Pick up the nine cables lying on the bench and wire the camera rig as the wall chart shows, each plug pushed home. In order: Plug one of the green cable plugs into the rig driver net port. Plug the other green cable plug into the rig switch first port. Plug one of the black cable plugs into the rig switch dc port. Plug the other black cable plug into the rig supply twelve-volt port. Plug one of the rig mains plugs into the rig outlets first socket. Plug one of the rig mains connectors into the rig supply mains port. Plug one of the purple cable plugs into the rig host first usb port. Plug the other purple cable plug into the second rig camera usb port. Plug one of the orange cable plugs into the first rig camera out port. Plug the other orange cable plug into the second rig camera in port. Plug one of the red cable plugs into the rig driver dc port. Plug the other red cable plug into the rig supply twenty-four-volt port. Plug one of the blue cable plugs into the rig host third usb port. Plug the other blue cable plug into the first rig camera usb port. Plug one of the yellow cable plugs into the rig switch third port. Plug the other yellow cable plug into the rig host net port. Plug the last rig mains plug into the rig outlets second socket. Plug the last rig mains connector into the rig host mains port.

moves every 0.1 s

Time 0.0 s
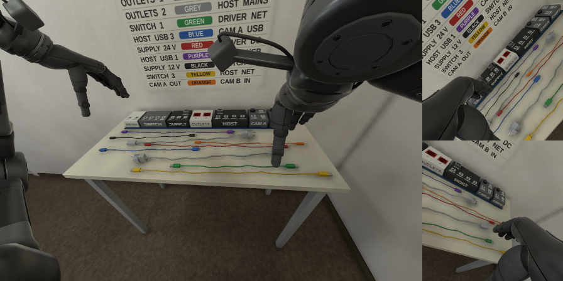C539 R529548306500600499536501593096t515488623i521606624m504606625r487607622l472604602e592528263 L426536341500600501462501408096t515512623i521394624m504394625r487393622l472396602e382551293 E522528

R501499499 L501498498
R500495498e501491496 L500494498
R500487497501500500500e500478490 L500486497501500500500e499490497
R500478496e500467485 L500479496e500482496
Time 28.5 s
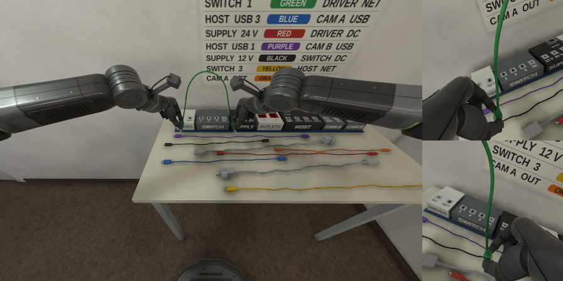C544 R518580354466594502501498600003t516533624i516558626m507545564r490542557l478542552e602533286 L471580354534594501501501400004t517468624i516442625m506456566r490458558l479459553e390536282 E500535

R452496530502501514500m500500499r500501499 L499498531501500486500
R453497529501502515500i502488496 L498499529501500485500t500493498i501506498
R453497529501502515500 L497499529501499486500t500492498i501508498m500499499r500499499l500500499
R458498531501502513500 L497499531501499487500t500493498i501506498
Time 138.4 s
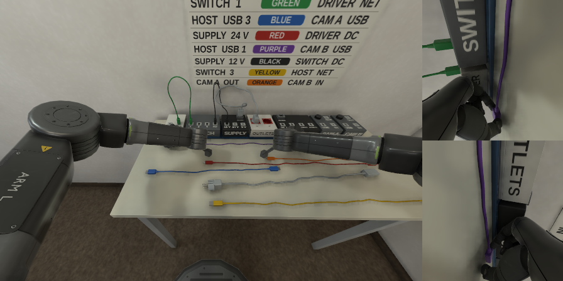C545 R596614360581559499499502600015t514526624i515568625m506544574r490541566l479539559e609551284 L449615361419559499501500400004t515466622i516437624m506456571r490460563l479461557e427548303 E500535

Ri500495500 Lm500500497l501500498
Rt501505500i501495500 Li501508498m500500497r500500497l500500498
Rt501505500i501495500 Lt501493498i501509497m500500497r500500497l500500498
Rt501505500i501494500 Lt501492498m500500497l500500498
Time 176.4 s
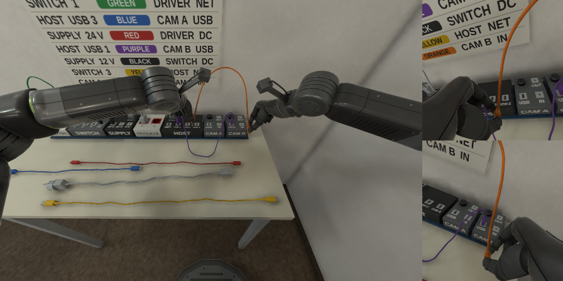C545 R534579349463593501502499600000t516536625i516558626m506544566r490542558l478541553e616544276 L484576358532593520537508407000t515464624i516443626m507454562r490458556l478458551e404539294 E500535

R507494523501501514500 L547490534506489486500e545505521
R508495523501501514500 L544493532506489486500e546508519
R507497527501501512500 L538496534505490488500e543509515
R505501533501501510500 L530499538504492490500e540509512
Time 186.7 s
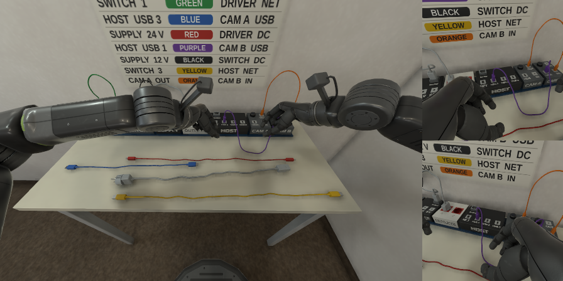C545 R542572336444583504504498600015t515526624i515568625m507543574r490540566l479539560e631547259 L503574336559581506506503400015t515474624i515433625m507457574r490459566l478461560e402545291 E500535

L501499499 B496544501
B497533500
B498520500
hold
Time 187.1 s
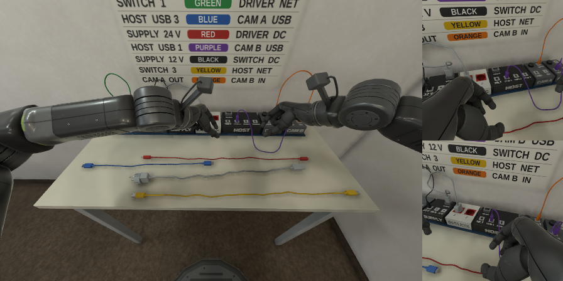C545 R542572336444583505504498600015t515526624i515568625m507543574r490540566l479539560e629547259 L503574336559580506506503400015t515474624i515433625m507457574r490459566l478461560e400545291 E500535

hold
hold
hold
hold
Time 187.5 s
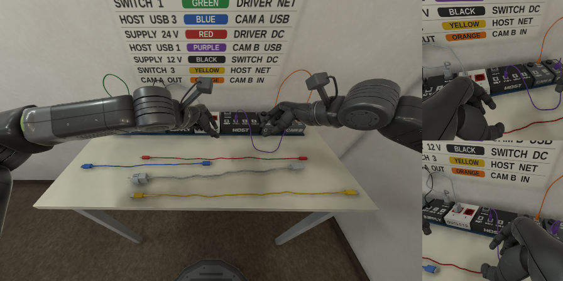C545 R542572336444583504504498600015t515526624i515568625m507543574r490540566l479539560e627547259 L502574336559581506506503400015t515474624i515433625m507457574r490459566l478461560e398545291 E500535

hold
hold
hold
R505501500500500497500 L492500499500500503500
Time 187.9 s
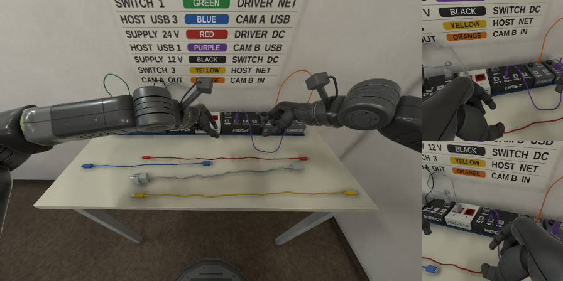C545 R542572336444583505504498600015t515526624i515568625m507543574r490540566l479539560e627547259 L502574336559581506506503400015t515474624i515433625m507457574r490459566l478461560e398545291 E500535

R511503500500500493500 L482501500500500507500
R520504500500500487500 L469502502500500513500
R526505500499500483500 L461504503500501517500
R531506501499499481500 L455506504499501520500
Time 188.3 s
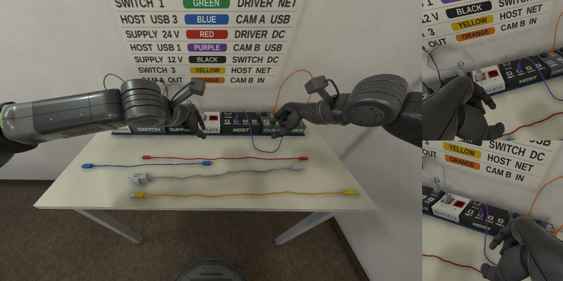C545 R551574337459591504504498600015t515526624i515568625m507543574r490540566l479539560e628547258 L490576337543590506505504400015t515474624i515433625m507457574r490459566l478461560e394542288 E500535

R532506502499499480500 L454507504499501521500e487486487
R533506502499500479500 L453506504499501521500
R533505501499500479500 L452504503500501521500
R533505501499499479500 L450505503499500521500
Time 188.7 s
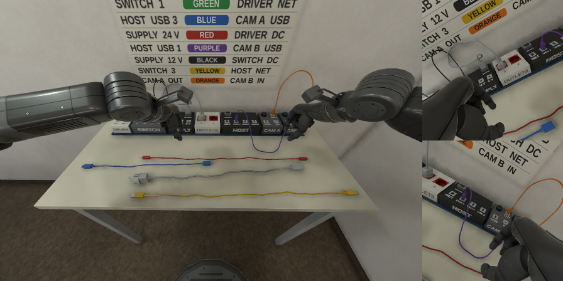C544 R565578338485599502502498600015t515526624i515568625m507543574r490540566l479539560e628545258 L471580339517598505502504400015t515474624i515433625m507457574r490459566l478461560e389538283 E500535

R532505501499499479500 L451506503499500521500
R528507501500500479500 L456508502499501521500
R523509501500500480500 L462509502500501521500e496495495
R518512501499500480500e495495508 L471511501500501521500e502493501
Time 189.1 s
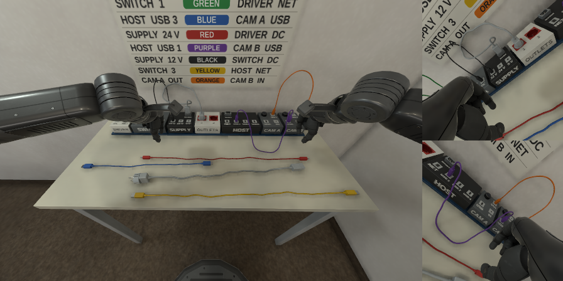C545 R576581338513599501501498600015t515526624i515568625m507543574r490540566l479539560e628545258 L453583340489599504500504400015t515474624i515433625m507457574r490459566l478461560e386537280 E500535

R514513501499499479500 L479513501500501521500e510493507
R512513501499499479500 L484513500499501521500
R511513500499500480500 L485512500500501521500
R510513500499500479500 L485512499500501521500
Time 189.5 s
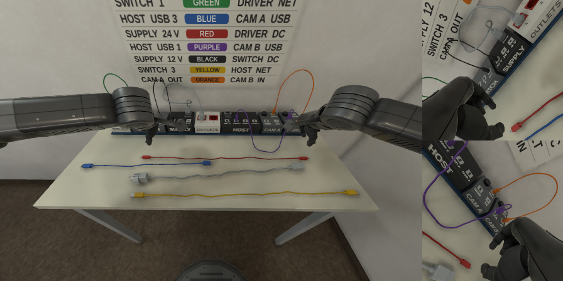C545 R582586339539592500501500600015t515526624i515568625m507543574r490540566l479539560e625543262 L445588341462592504498503400015t515474624i515433625m507457574r490459566l478461560e390534282 E500535

R509513500500499479500 L485514499500501521500
R509513501500499479500 L486514500499500521500
R510515501499500480500 L486514501499500521500
R510517500499500480500e489501516 L487514501500501521500e518499513
